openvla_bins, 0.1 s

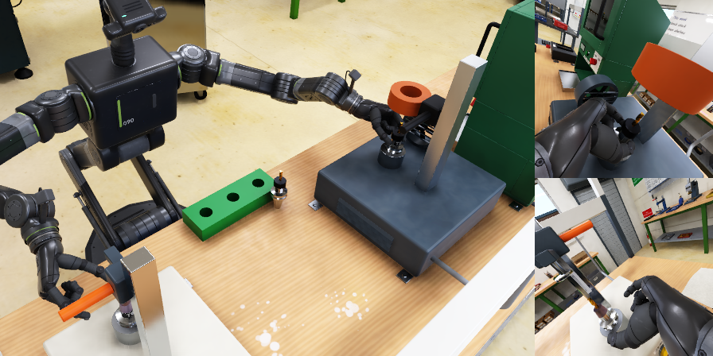R -327 223 898, 85 50 18, -23 66 -72, 47, tips 15 4 125, 15 89 125, 6 43 74, -10 40 66, -22 39 59. L 344 -106 1277, 35 89 -28, -91 26 -32, 16, tips 16 -26 125, 15 -70 126, 7 -45 63, -10 -43 55, -22 -42 50. Camera 962, 6 -73 -68

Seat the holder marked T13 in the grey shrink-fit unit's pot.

128 128 128 128 128 128 125 128 128 128 128 128 128 128 128 128 128 128 128 128 128 128 128 128 128 128 128 128 58 128 131 128 128 125 128 128 128 130 128 129 130 128 128 129
